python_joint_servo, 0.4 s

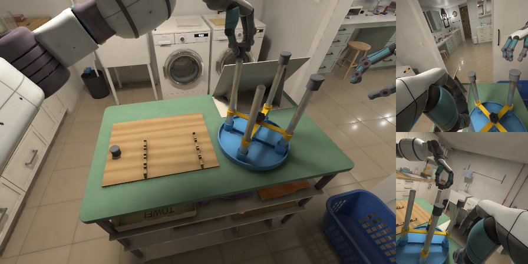R joints 67 74 -28 96 114 -61 -24, 702 -430 342, 10 38 -92, 75 57 32, 40, tips 22 28 153, 30 88 154, 6 88 154. L joints 111 26 -69 80 93 -68 13, 815 -70 391, -19 -24 -95, -71 70 -3, 26, tips 22 -34 153, 30 -81 154, 5 -81 154. Torso joints 475. Base. Head 6 46. Camera 199 9 618, 69 7 -72, 10 -99 0
right.servo_j([1.172, 1.288, -0.484, 1.681, 1.994, -1.068, -0.419])
right.gripper.move(0.040)
right.move_thumb(0.022, 0.028, 0.153)
right.move_index(0.030, 0.088, 0.154)
right.move_middle(0.006, 0.088, 0.154)
left.servo_j([1.932, 0.447, -1.201, 1.393, 1.625, -1.188, 0.235])
left.gripper.move(0.026)
left.move_thumb(0.022, -0.034, 0.153)
left.move_index(0.030, -0.081, 0.154)
left.move_middle(0.005, -0.081, 0.154)
torso.move(0.475)
base.move(0.000, 0.000, 0.000)
head.move(0.101, 0.799)

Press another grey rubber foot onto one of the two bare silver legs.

right.gripper.move(0.041)
right.move_thumb(0.021, 0.027, 0.153)
left.servo_j([1.908, 0.452, -1.191, 1.398, 1.633, -1.170, 0.234])
left.gripper.move(0.011)
left.move_thumb(0.023, -0.051, 0.149)
left.move_index(0.030, -0.071, 0.151)
left.move_middle(0.006, -0.075, 0.152)
